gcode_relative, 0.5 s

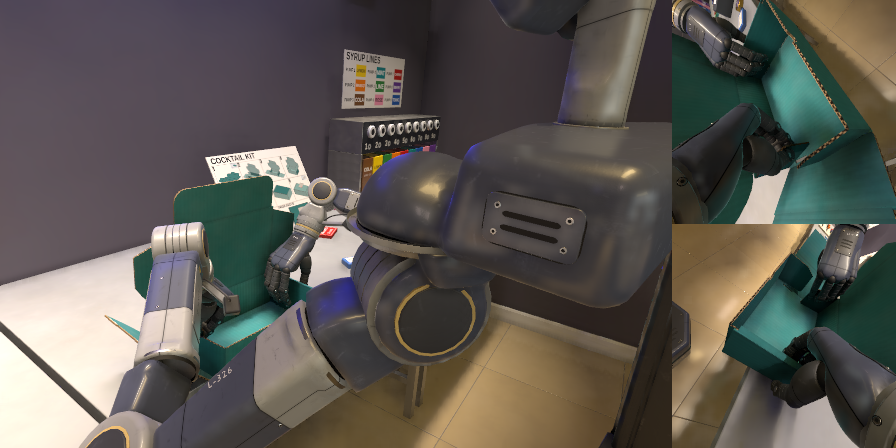R 552 -25 922, 0 -3 -100, -10 99 -3, 26, tips 15 27 124, 20 68 125, 4 68 125, -13 69 121, -27 70 109. L 534 204 931, 34 24 -91, -28 95 14, 0, tips 16 -38 124, 22 -51 126, 4 -50 125, -12 -47 120, -28 -49 110. Base. Camera -110 499 1368, 68 -66 -31, -69 -72 4

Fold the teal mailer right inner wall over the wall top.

T1 G91 G1 X0.0 Y0.0 Z0.0 A0.0 B0.0 C0.0 S21.4
T1 M100 (thumb) 0.0 4.1 0.0
T1 M100 (index) 0.8 -3.7 -0.1
T1 M100 (middle) 0.0 -4.1 0.0
T1 M100 (ring) 0.0 -3.6 0.2
T1 M100 (little) -0.7 -4.0 0.0
